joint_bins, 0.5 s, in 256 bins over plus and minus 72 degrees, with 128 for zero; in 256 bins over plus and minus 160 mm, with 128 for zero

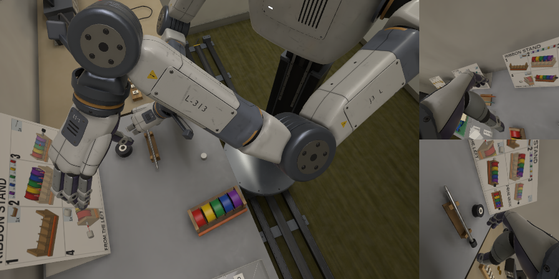R joints 12 34 -46 110 -17 -103 48, 429 -294 99, -18 -55 -82, 95 -31 0, 72, tips 15 3 124, 24 90 125, 6 90 125, -10 40 66, -21 39 60. L joints 67 -8 -42 80 15 -108 45, 621 -65 437, 0 0 -100, -100 0 0, 96, tips 15 12 123, 21 -106 124, 4 -106 125, -13 -107 122, -28 -104 102. Torso joints 801. Base. Camera 615 187 814, -34 -33 -88, -65 76 -4

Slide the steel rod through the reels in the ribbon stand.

122 130 137 121 132 131 140 191 128 128 128 128 128 128 128 128 128 128 128 128 128 128 128 128 128 128 128 128 128 128 255 128 128 128 128 128 128 128 128 128 128 128 128 128 128 128 128 128 128 128
